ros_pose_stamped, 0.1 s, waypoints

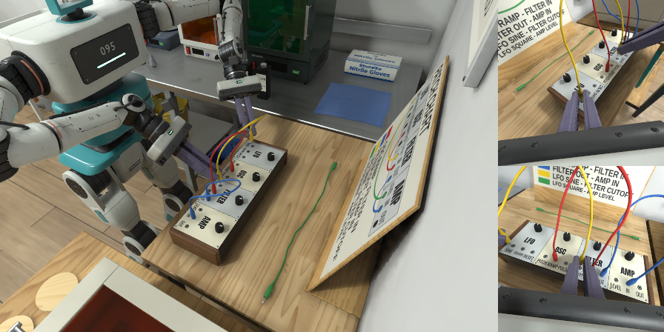R 513 -82 101, 75 15 -64, 20 -98 0, 10. L 513 111 102, 54 -54 -64, -71 -70 -1, 10. Base. Camera 880 -517 657, -37 62 -69, 88 48 -4
right_pose: {position: {x: 0.5131, y: -0.0820, z: 0.1011}, orientation: {x: -0.901, y: -0.089, z: -0.422, w: 0.041}}
right_gripper: {position: 0.0099}
left_pose: {position: {x: 0.5135, y: 0.1110, z: 0.1017}, orientation: {x: 0.836, y: -0.351, z: 0.390, w: 0.161}}
left_gripper: {position: 0.0099}
base: {forward: 0.0000, left: 0.0000, turn_left: 0.000}

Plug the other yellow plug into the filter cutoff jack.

right_pose: {position: {x: 0.5142, y: -0.0831, z: 0.0982}, orientation: {x: -0.901, y: -0.093, z: -0.422, w: 0.043}}
right_gripper: {position: 0.0000}
left_pose: {position: {x: 0.5170, y: 0.1108, z: 0.1000}, orientation: {x: 0.836, y: -0.349, z: 0.391, w: 0.163}}
left_gripper: {position: 0.0000}
base: {forward: 0.0008, left: 0.0000, turn_left: 0.000}
